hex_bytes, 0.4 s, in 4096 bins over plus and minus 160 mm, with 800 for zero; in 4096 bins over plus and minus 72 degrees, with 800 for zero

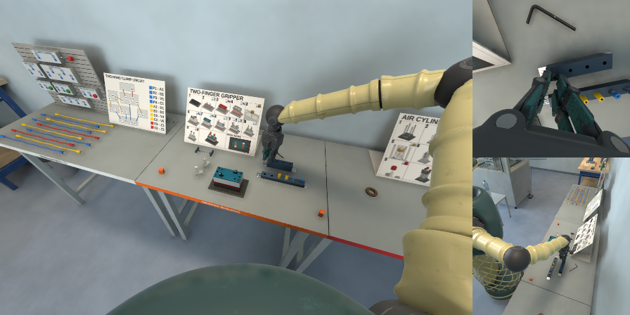R 159 633 630, 0 100 1, 69 0 -73, 14. Base. Head -6 45. Camera 706, 0 71 70, 100 0 0

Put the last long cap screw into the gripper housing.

7FE7F97D3800800800FFF800800800800800
